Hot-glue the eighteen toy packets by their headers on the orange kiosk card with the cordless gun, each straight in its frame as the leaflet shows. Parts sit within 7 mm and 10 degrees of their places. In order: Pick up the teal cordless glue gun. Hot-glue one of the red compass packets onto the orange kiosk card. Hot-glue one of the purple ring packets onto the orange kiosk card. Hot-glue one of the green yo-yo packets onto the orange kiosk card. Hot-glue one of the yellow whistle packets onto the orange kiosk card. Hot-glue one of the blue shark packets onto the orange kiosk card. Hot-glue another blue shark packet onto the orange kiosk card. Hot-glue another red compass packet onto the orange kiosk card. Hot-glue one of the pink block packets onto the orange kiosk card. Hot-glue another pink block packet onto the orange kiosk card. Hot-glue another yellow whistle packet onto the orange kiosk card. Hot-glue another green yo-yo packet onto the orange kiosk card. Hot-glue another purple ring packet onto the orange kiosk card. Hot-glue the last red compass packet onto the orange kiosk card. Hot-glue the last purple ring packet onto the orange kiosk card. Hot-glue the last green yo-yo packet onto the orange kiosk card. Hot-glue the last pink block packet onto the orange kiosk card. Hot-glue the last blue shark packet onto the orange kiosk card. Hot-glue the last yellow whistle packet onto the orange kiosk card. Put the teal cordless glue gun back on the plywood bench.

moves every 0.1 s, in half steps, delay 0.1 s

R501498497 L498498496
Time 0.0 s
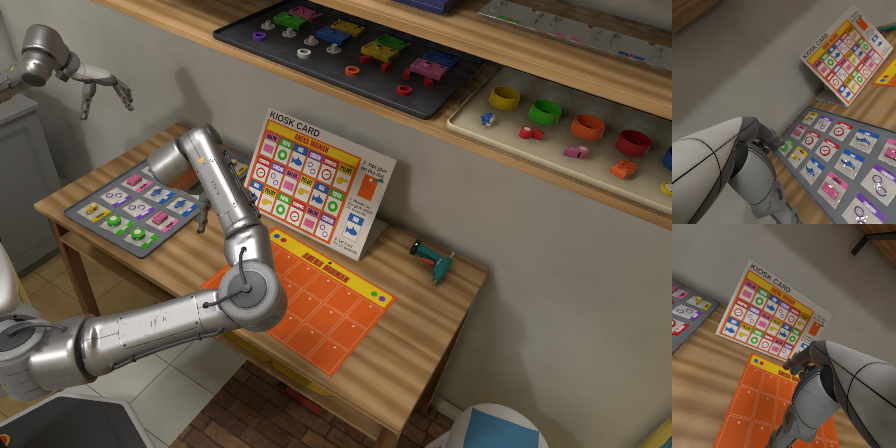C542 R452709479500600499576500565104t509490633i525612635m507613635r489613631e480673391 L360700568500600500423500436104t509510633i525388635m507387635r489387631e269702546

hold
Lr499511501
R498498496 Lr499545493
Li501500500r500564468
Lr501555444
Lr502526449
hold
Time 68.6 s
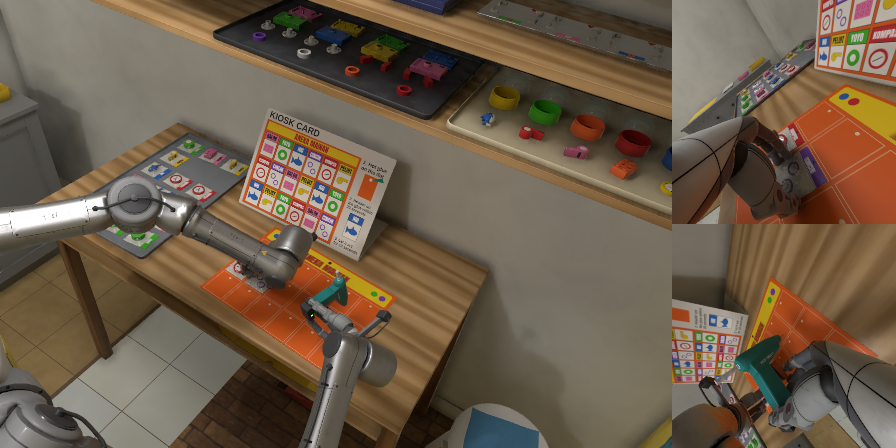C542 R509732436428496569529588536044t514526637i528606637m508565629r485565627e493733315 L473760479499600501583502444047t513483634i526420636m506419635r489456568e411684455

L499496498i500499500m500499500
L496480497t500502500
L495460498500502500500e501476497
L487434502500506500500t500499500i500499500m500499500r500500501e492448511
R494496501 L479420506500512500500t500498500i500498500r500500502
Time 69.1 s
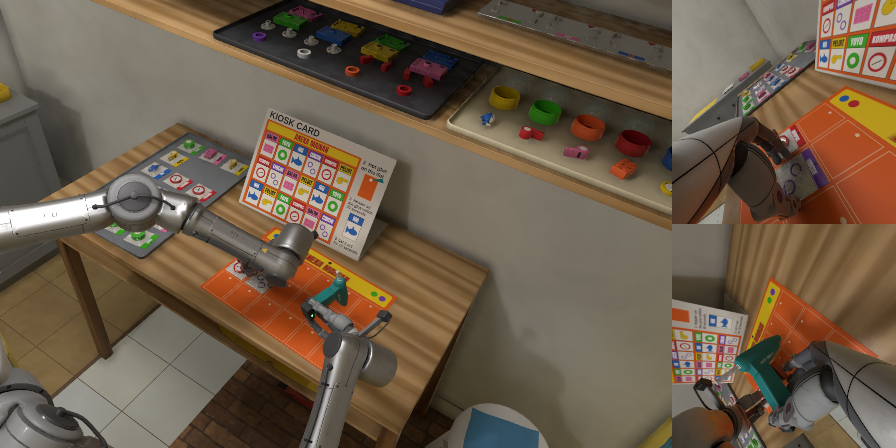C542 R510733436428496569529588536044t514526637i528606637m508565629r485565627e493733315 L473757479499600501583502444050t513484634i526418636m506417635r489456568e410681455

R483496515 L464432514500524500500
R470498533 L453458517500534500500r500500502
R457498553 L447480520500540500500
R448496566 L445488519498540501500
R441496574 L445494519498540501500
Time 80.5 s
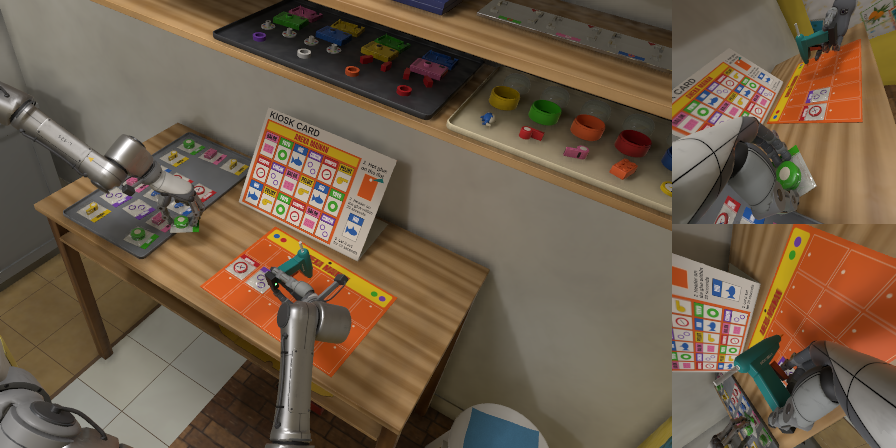C542 R489732455427496568528589535046t514525637i529608636m508564628r485564627e493737328 L421744510499600500402499480041t514479634i525421636m507421635r489453560e318651502

R526498453 L616500473501460497500t501485497e614536508
R513498473 L616500473501460497500t501485497e622532497
L618498472503460496500t501485497e631528485
L618498472503460496500t501485497e634522473
L615498471501460497500t501485497e635518461
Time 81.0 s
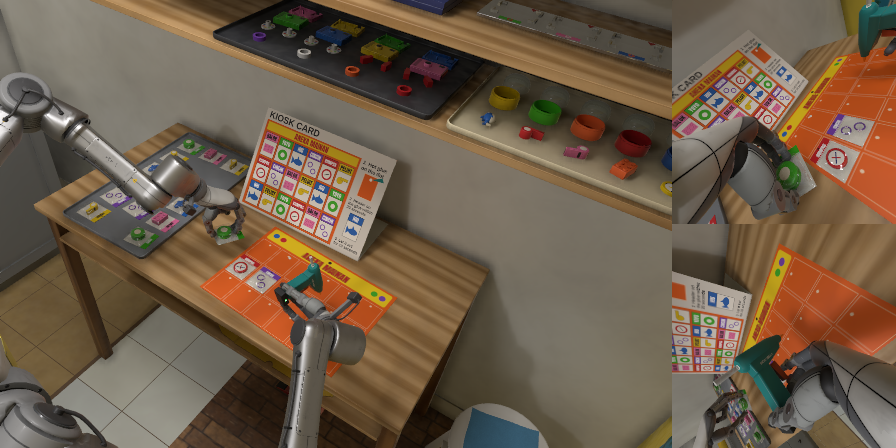C542 R494732445427496568528589536046t514525637i529608636m508564628r485564627e493736320 L450744503500600500415499448041t514479634i525421636m507421635r489453560e346659502

L615498471502460499500t501485497
L613500472504462498500t501485497
L602522475504466498500t501485497
R497496499500500500500 L582544481502470499500t501485497e603554441
L548558489502482499500t501486497e569552459
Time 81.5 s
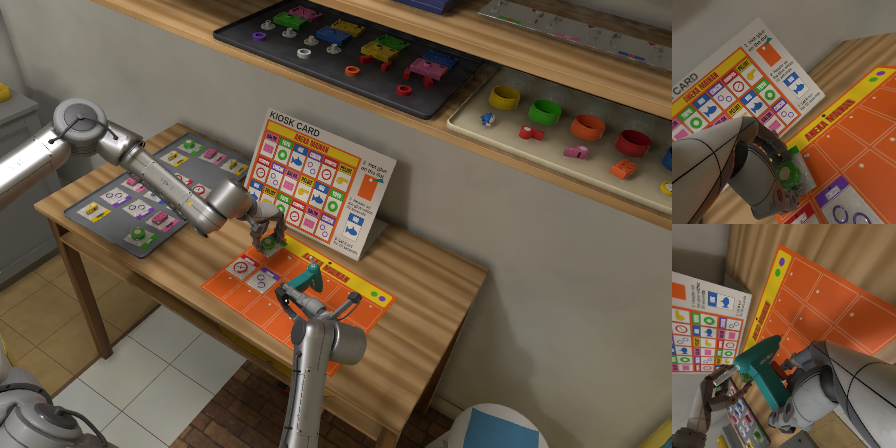C542 R494732445427496568528589536046t514525637i529608636m508564628r485564627e493736320 L479746496500600500436500423041t514479634i525421636m507421635r489453560e378665490

L520554495t501486497
L500534500t501485498
L496512502t501485498
Lt501485498
R497498499 Lt501485497
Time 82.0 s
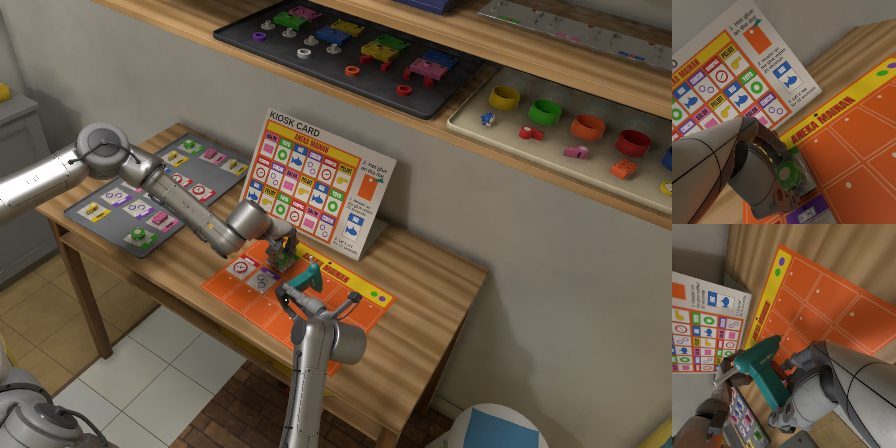C542 R494732445427496568528589536046t514525637i529608636m508564628r485564627e493735320 L486756495500600500443500418041t514479634i525421636m507421635r489453560e387673484

Lt501485497
Lt501485497
R496496502 L496498500t501485497
R495496503 L495498503t501485497
Lt501485497
R496498500 Lt501485497
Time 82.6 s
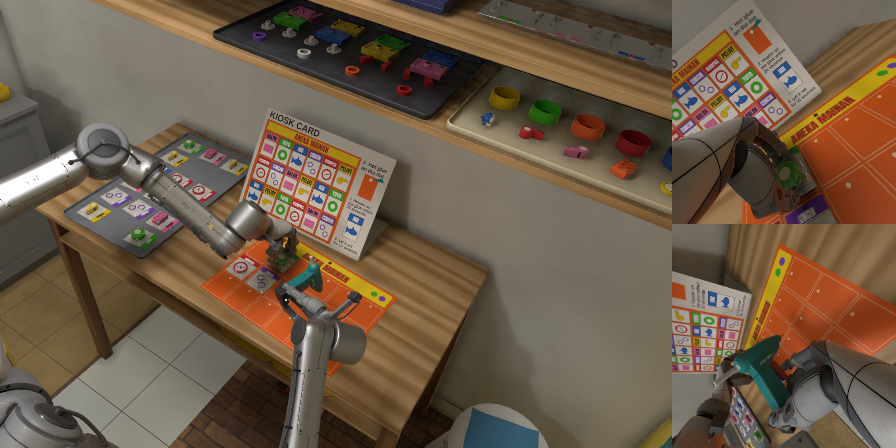C542 R494732446427496568528589536046t514525637i529608636m508564628r485564627e493736320 L486756495500600500443500418041t514479634i525421636m507421635r489453560e387673485

Lt501485497
Lt501485497
L496500500500498500500t501485497
L493504504t501485497
L493508504500498500500t501485497
L495510503t501485497
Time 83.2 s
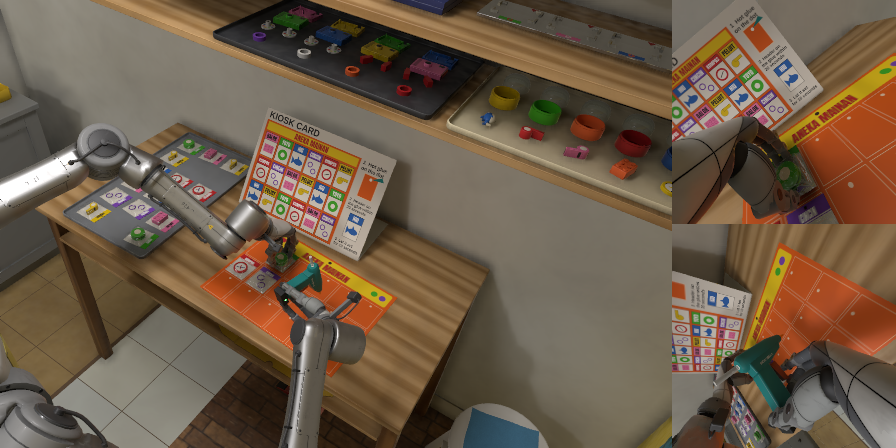C542 R494732446427496568528589536046t514525637i529608636m508564628r485564627e493736320 L486757496500600500443500418041t514479634i525421636m507421635r489453560e387673485

L496508500t501485497
L496506500t501485497
L496504500t501485497
L497502499t501485497
Lt501485497
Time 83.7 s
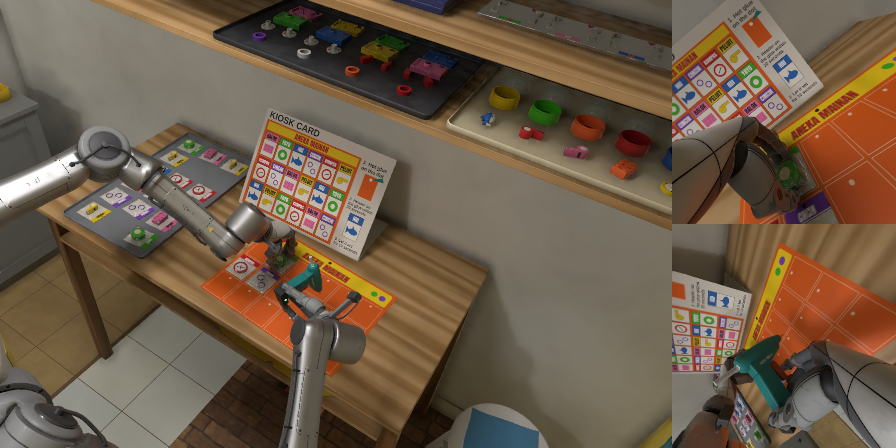C542 R494732446427496568528589536046t514525637i529608636m508564628r485564627e493736320 L485760496500600500444500417041t514479634i525421636m507421635r489453560e387675485

Lt501485497
Lt501485497
Lt501485497
Lt501488498i500506499m500505499
Lt500496500i500502500m500502500
L496500500t500501500i500499500m500499500
hold
L497498499t500501500i500499500
L496498497i500499500m500499500
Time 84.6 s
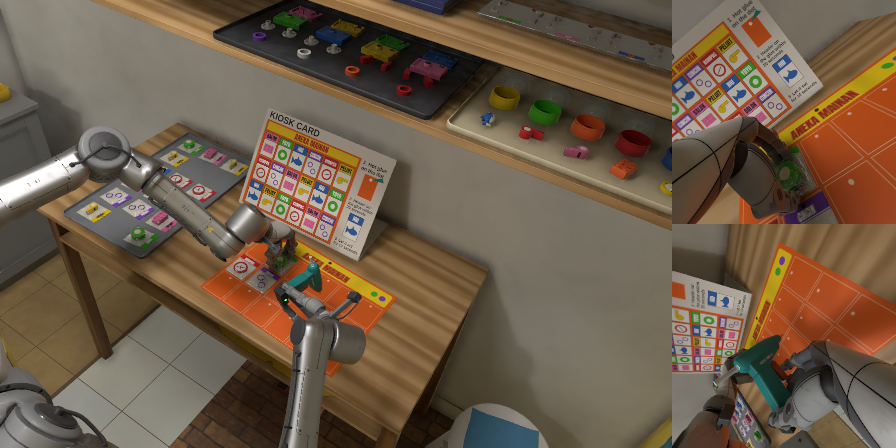C542 R494732446427496568528589536046t514525637i529608636m508564628r485564627e493736320 L485760496500600500444500417044t513481634i526420636m507420635r489453560e387675485

R496496502 L496494497t500502500i500497500m500497500
R487496509 L496480497t499504500i500494500m500494500r500501503
R474498520 L496460500m500496500r500502506
R464508527 L486438503500504500500t500502500i500497500r500503507e483460506
R465518529 L468424507500508500500r500502507e468448516
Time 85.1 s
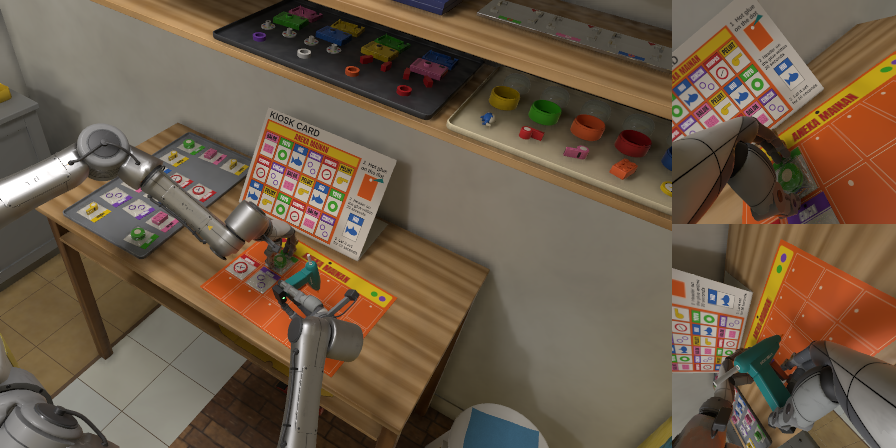C542 R492732448427496568528589536046t514525637i529608636m508564628r485564627e493736322 L485756495500600500444500417053t513484634i526415636m507414635r489455563e386673485

R476524519 L436436515500518500500r500501505e431448537
R487528509 L403462524500528500500e398462556
R495518503 L384486532500536500500r500500502e379476561
R497506499 L378496534498538501500e372482553
L380500534498538501500e372492544
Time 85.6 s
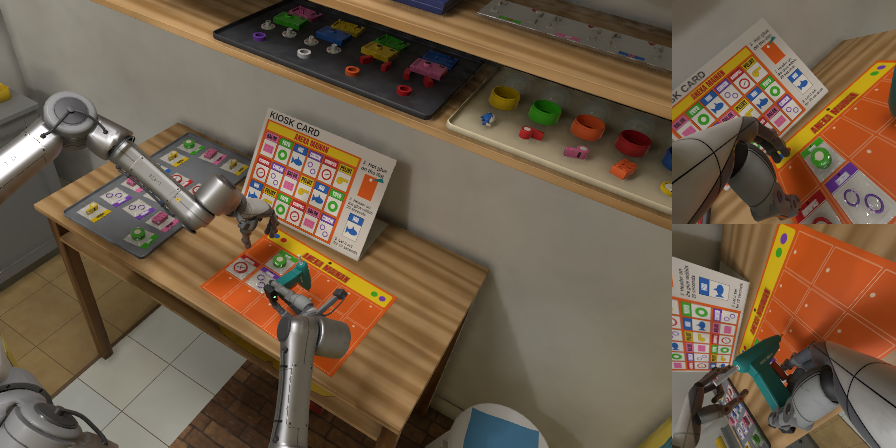C542 R487738452426496568528589536046t514525637i529608636m508564629r485564627e490740325 L468744500501600502430502429054t513484634i526414636m507414635r489457571e366661496

L379500532498538501500e371490534
L381500531498538501500
L384500532498536501500
L384498532498536501500
L382498533498538501500e397470491
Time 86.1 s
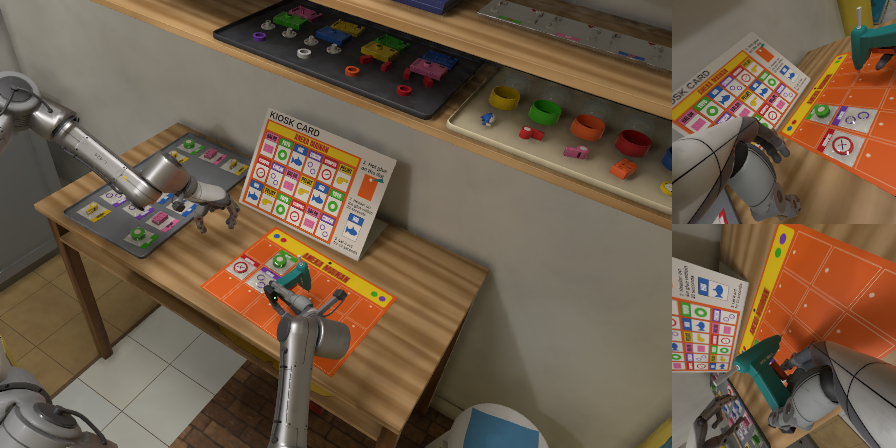C542 R487738452427496568528589536046t514525637i529608636m508564629r485564627e490740324 L439744509501600502410502456054t513484634i526414636m507414635r489457571e333658504

L382498533498538501500
L382498533498536501500e421456477
L385498529499534503500e427466476
L391498528499534503500e429486480
L391500528499534503500e420518484
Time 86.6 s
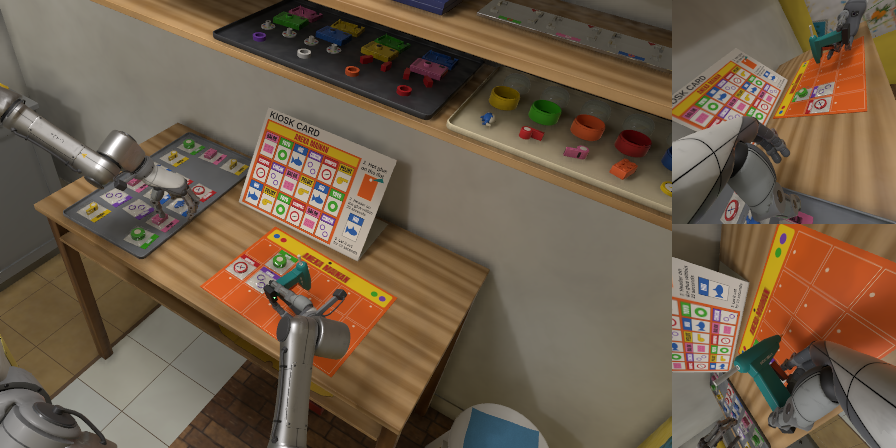C542 R487738452427496568528589536046t514525637i529608636m508564629r485564627e490740324 L410744517501600501401502486054t513484634i526414636m507414635r489457571e307650500

L387500528499536503500
L378498530499538503500
L380496529499538503500
L380496529498538501500
L383498530498538501500
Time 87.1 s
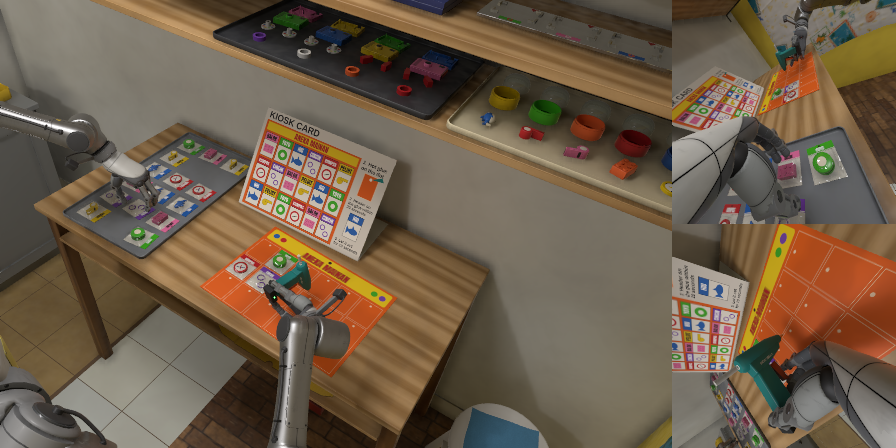C542 R487738452427496568528589536046t514525637i529608636m508564629r485564627e491740325 L381744526501600501402501518054t513484634i526414636m507414635r489457571e285657495

L386500531498538501500e474508488
L387502530497536504500
L405512525497530504500
R499498498 L429528518499522503500
L458528510499514503500
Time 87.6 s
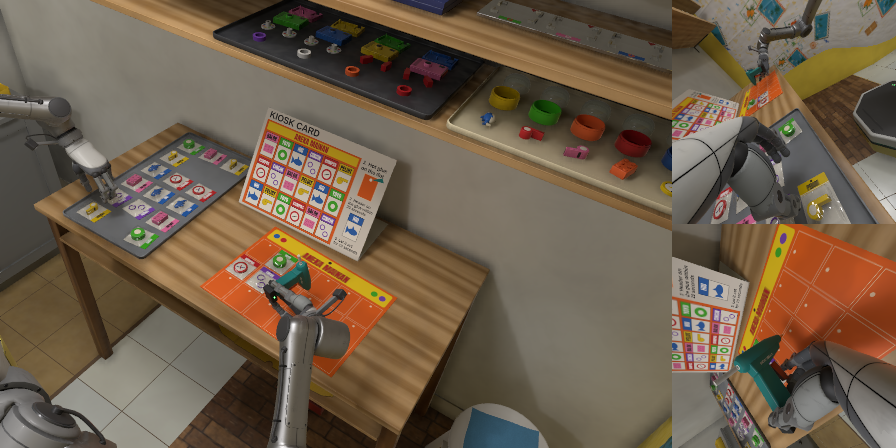C542 R487738452427496568528589535046t514525637i529608636m508564629r485564627e490740325 L353745533501600500412501547054t513484634i526414636m507414635r489457571e276660491

L481514503
L496502500
hold
hold
hold
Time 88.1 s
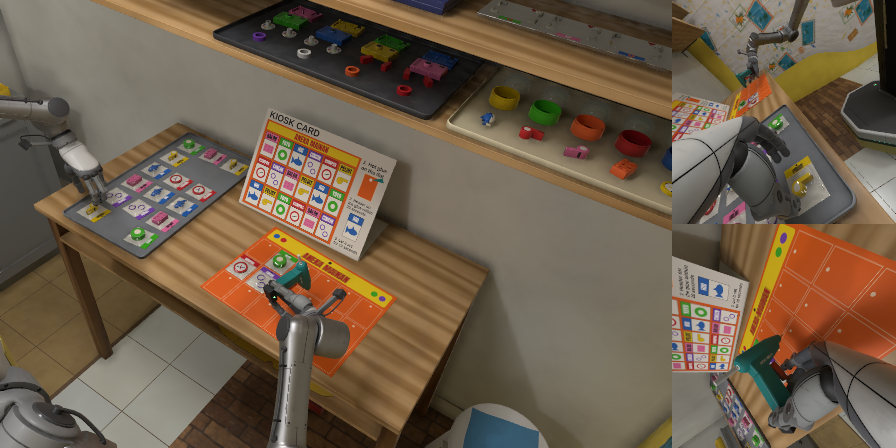C542 R487738452427496568528589535046t514525637i529608636m508564629r485564627e490740325 L348749535500600500415500552054t513484634i526414636m507414635r489457571e276662492

R501498497
R503498496 L502496495
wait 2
R500498496
hold
R501500497 L499504498
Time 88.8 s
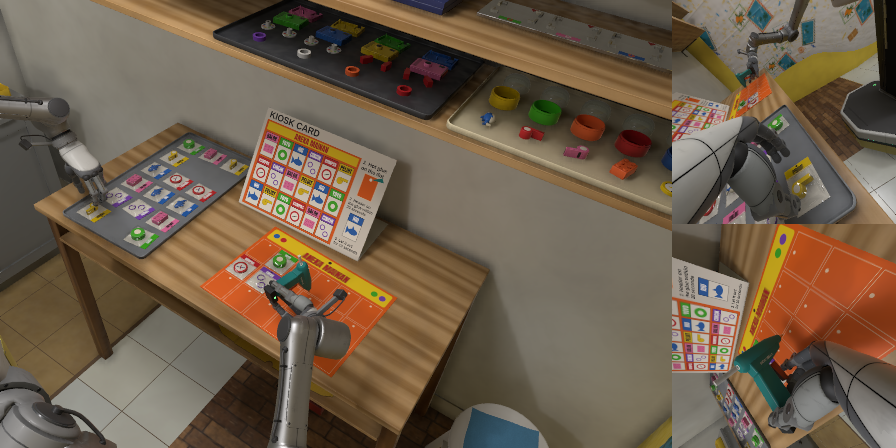C542 R488739452427496568528589535046t514525637i529608636m508564629r485564627e490740324 L348748535500600500415500552054t513484634i526414636m507414635r489457571e276661492

R499508498 L495526498
R500518500500498500500 L489548501
R500520500 L491552500
R500514500 L496540500
R498508496500500500500 L498520496
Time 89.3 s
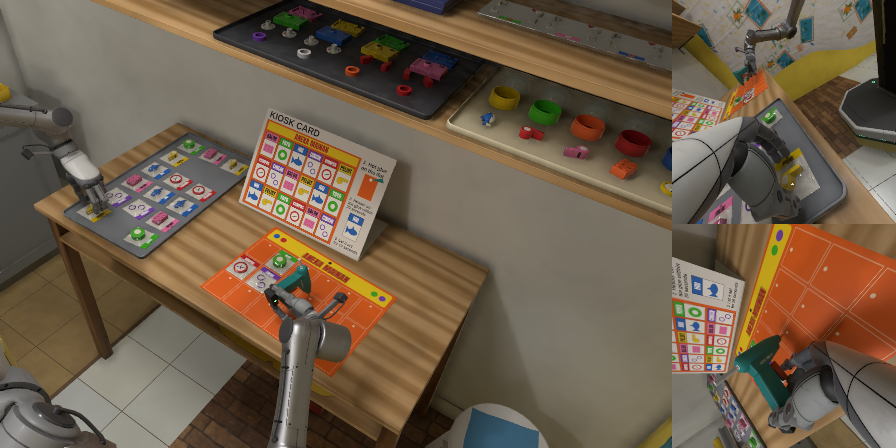C542 R488742452426496567527589535046t514525637i529608636m508564629r485564627e490741325 L347757535500600499415501552054t513484634i526414636m507414635r489457571e278664494

hold
hold
hold
Rt504523495i497505498
Rt506531492i498495501
Rt507536490i499480503
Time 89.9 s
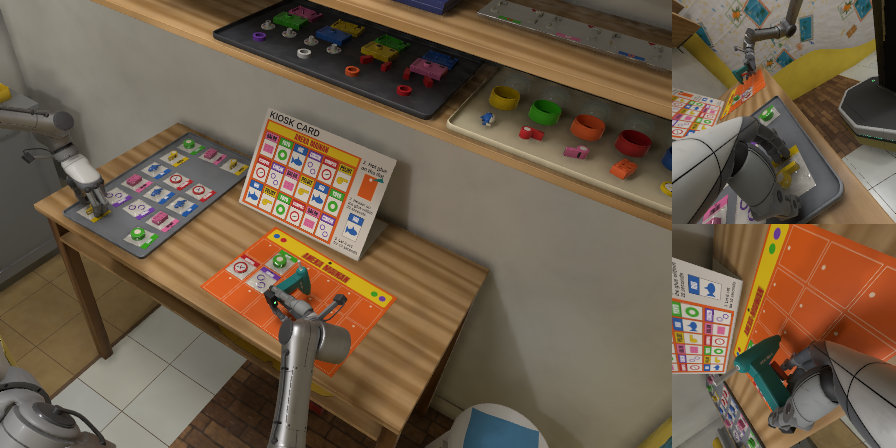C542 R488743452426496567527590535046t514524637i528609636m508564628r485563626e489741325 L347759535500600500415500552054t513484634i526414636m507414635r489457571e278665494

Rt508541488i503479503
Rt508541489i502479502
Ri499480499
Ri498480498
Ri498480497
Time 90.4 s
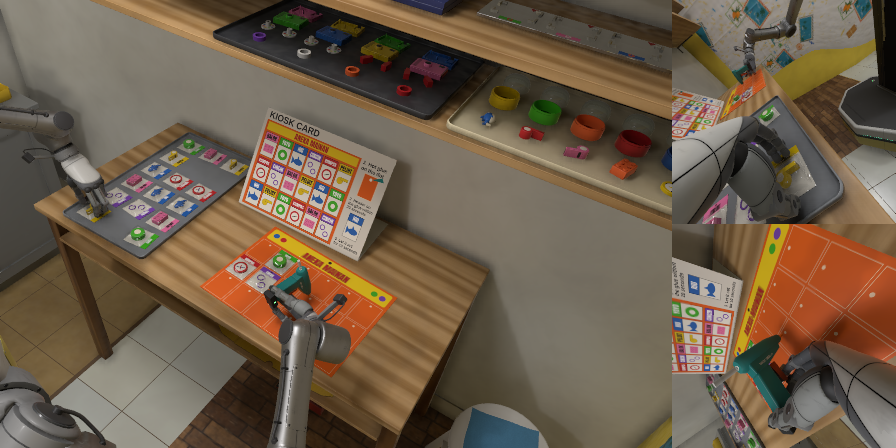C542 R488743452426496567527590535035t514524637i529586639m508563628r485563626e489741325 L347759535500600500415500552054t513484634i526414636m507414635r489457571e278665494

Ri498480496
hold
hold
Rt505527494 L499500498t501496500i500504500m500504500
Rt506533492 Lt501493500i500508500m500507500
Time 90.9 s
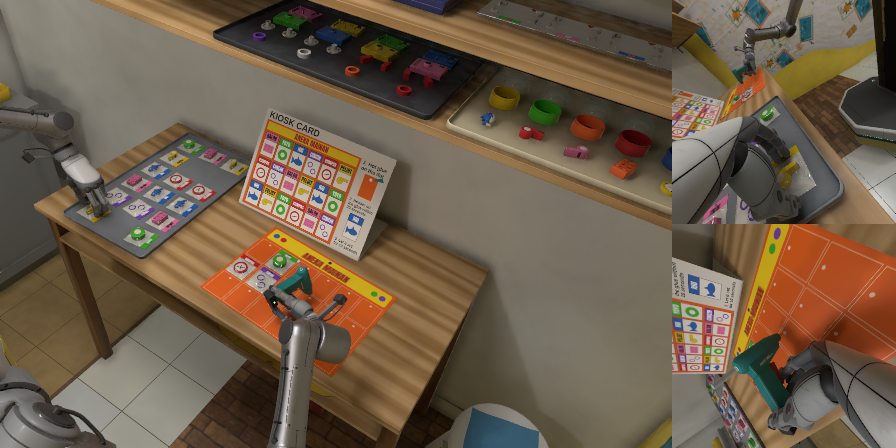C542 R488743452426496567527590535031t514523637i529575638m509563628r485563626e489741325 L347759535500600500415500552054t513484634i526414636m507414635r489457571e278665494

Rt507539489 L498498496t502490500i500506499m500505500
Rt508543488i498489497 L498494496t501496500i500506499m500505500
Rt508544488 L498484496t500499500i500503500m500502500
L499472498t500494499i499506500m500505499r500500498
L498454496t501487498i499507499m500506498r500500497
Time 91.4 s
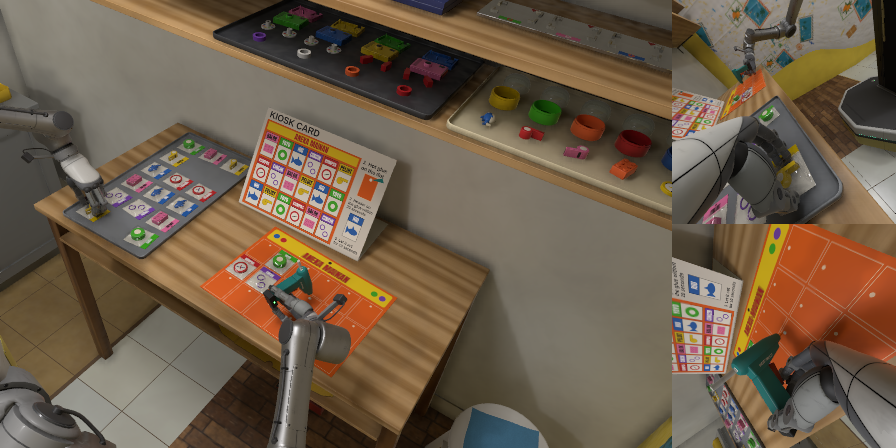C542 R488743452426496567527590535030t513521637i529573637m509561627r485561626e489741325 L346759535500600500415500552044t514480634i526420635m507420636r489457571e278665494

L498440496t501485497r500500497e492478488
L498438496t501483497i499508498m500507498r500500497
L501444497t501484497r500500497
L501466497t501485497m499508498r500500497
Lt501485497r500499497
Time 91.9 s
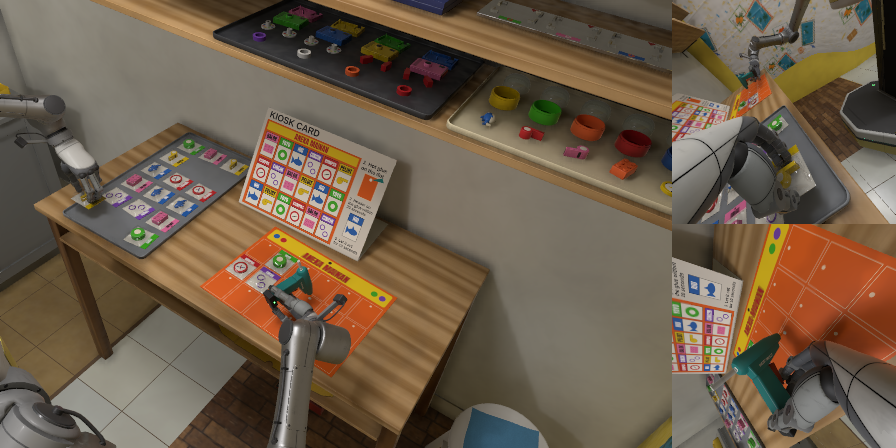C542 R488743452426496567527590535030t513521637i529573637m509561627r485561626e489741325 L346746535500600500415500552041t514479634i525421635m507421635r489457567e275661491

Lt501485497r500499497
Lt501485497r500499497
Rt505526495i501508500 Lt501485497m500507498r500499497
Rt507537491i502520501 Lt501484497
Rt508543489i502520501 Lt501484497i500508499r500499498
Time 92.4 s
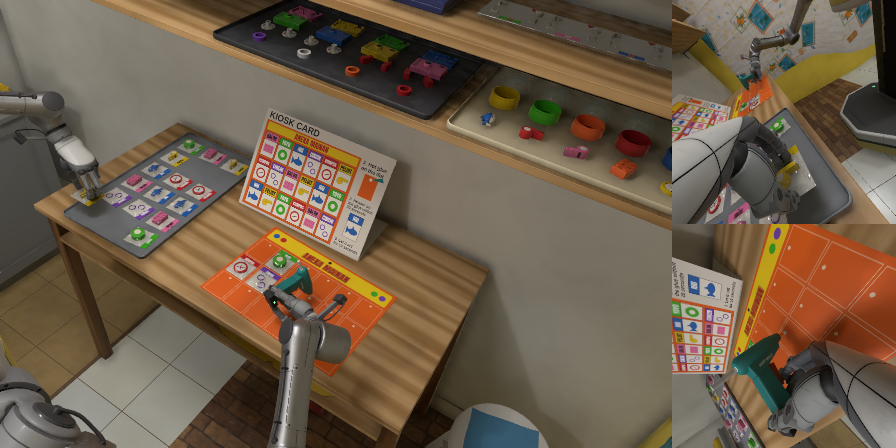C542 R488743452426496567527590535031t513521637i529574637m509561627r485561626e490741325 L346744535500600500415500552041t514479634i525421635m506421635r489455562e274660490

Rt508543488i500520499 Lt501485497r500498499
Rt508543487i501517497 Lt501485497
Rt508544487i501510499 Lt501484497
Rt508544486i502503500 Lt501484497
Ri501500501 Lt500485497
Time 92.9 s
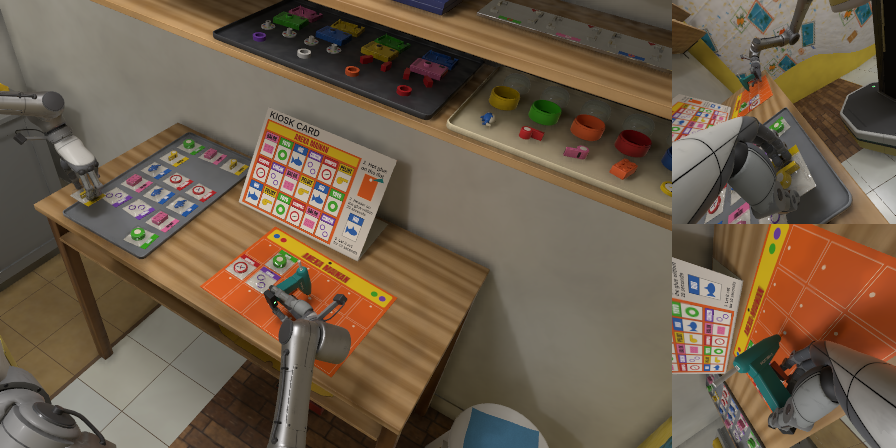C542 R488743452426496567527590535045t514524637i532606636m508564628r485563626e489741325 L346744535500600500415500552041t514479634i526421636m507421635r489453560e274660490

Rt509544485i502505498 Lt500485497
Lt500485497
Lt500484497
Lt500484497
Lt500484497
R499494498 L503496496t500485497
R499474498 L519496488500496500500t500485497
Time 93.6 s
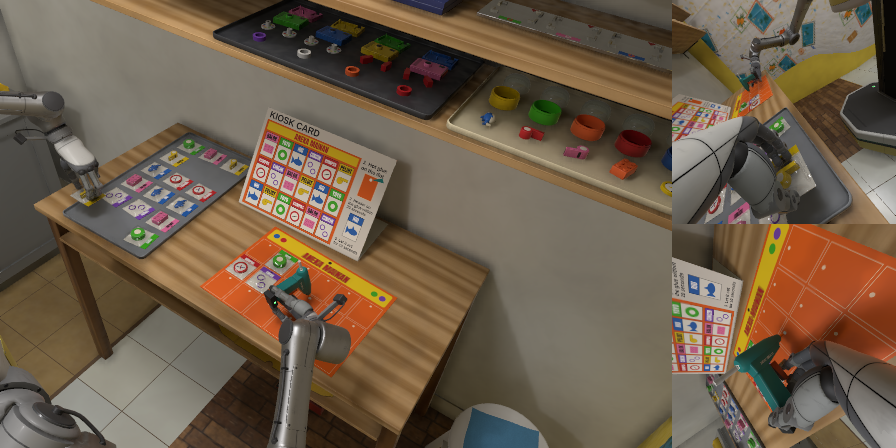C542 R488743452426496567527590535045t514525637i533606636m508564628r485564627e489741325 L346744535500600500415500552041t514479634i526422636m507421635r489453560e274660490

R503454496 L541496479502490499500t500484497
R517446485 L564496468502482499500t500484497
R533454468 L580494459500478500500t500484497
R550470452 L591496454500474500500t500485497
R561486443 L598498450502472499500t500485497e530488514
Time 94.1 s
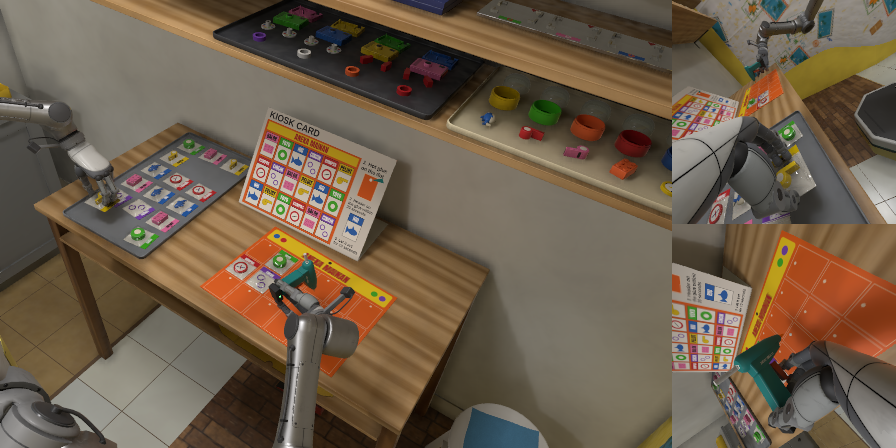C542 R492733448426496567527590535045t514525637i533606636m508564628r485564626e492737323 L360744529500600500409500541041t514479634i526422636m507421635r489453560e276660491

R567496437 L602498449501472497500t500484497e538484517
R567498437 L604496448501472497500t500484497
R565498438 L604498448501470497500t500484497
R562496437 L604496448501470497500t500485497
R560496441 L604496448501472497500t500485497
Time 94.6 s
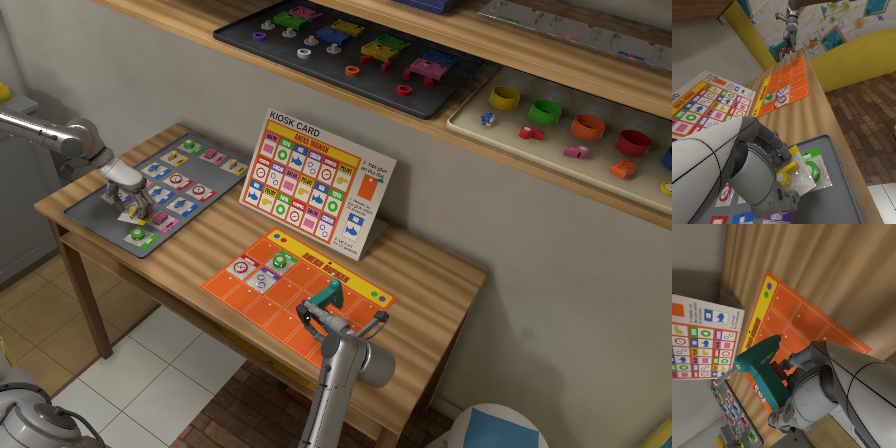C542 R509733433426496567527590535045t514525637i533606636m508564628r485564626e494732314 L386744516500600500401500516041t514479634i526422636m507421635r489453560e285656495

R557498444 L604498448501472497500t500484497
R548498453 L604498448501472497500t500484497
R537498466 L604498448501472497500t500484497
R518496482 L603498450501472497500t500485497e587534530
L603498450501470497500t500485497e592536527
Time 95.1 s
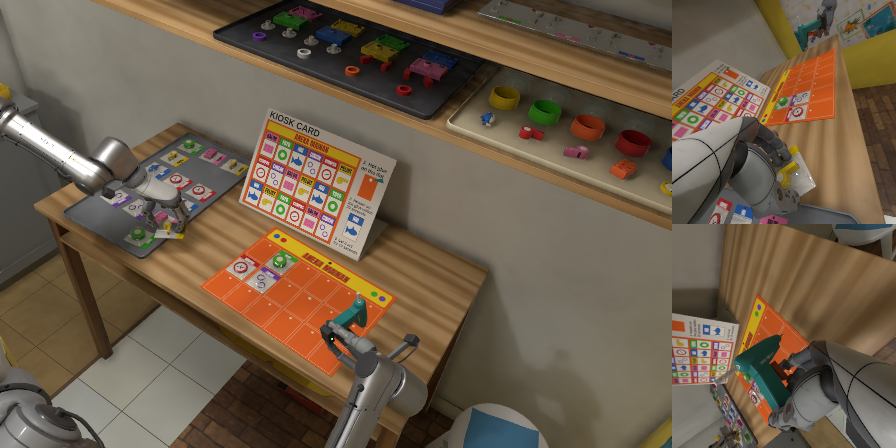C542 R521732421426496567527590535045t514525637i533606636m508564628r485564627e494728309 L412744503499600500400499492041t514479634i526422636m507421635r489453560e304656502

L603498450503470496500t500484497e603536522
L601500451503470496500t500484497e606534516
L601500451501472497500t500484497e614530508
L603500450501472497500t500485497e623528499
L605500451501472497500t500485497e627524490
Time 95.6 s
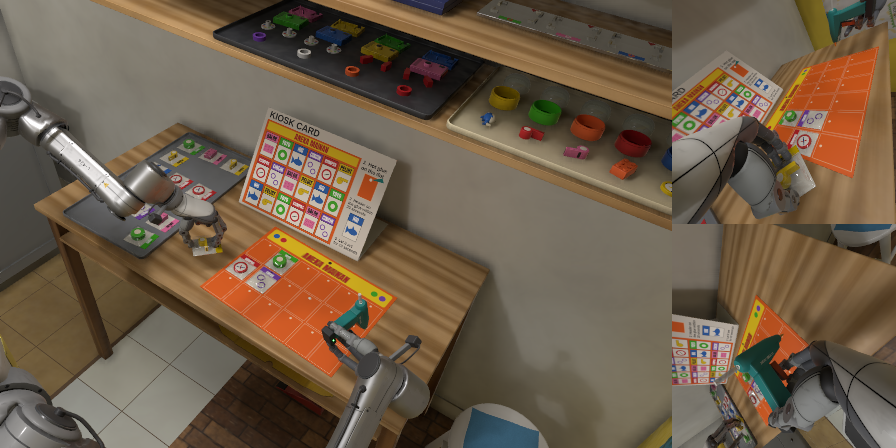C542 R521732421426496567527590535045t514525637i533606636m508564628r485564627e494728309 L438744490500600500406500467041t514479634i526422636m507421635r489453560e330663506

L604500450502470499500t500484497e631520479
L602496449502470499500t500484497e628516469
L598494446504470498500t500484497e623512460
L595496448503472496500t500485497e620514453
L597496449502472499500t500485497e619512442
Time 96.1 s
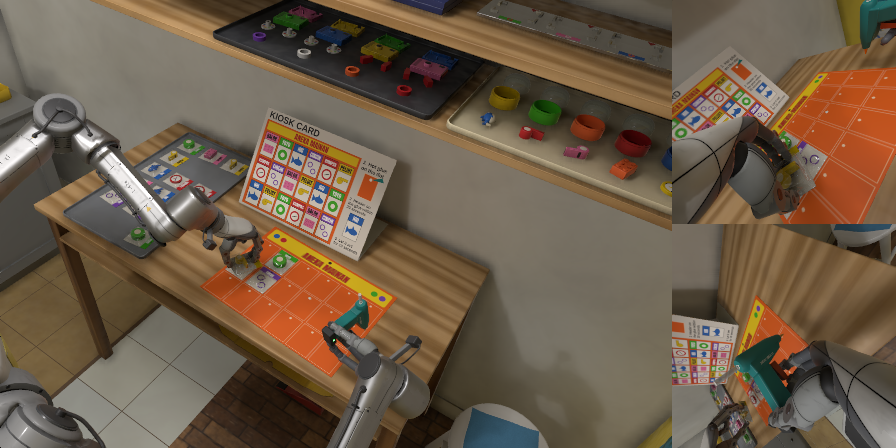C542 R521733421426496567527590535045t514525637i533606636m508564628r485564627e494728309 L465744477500600500417500444041t514479634i526422636m507421635r489453560e361667499

R497496499 L601496451502470499500t500484497e617518434
L603496450502470499500t500484497e618520423
L603498450501472497500t500484497e613522414
L598504450502472499500t500485497e606526404
L584524458502476499500t500485497e591542409
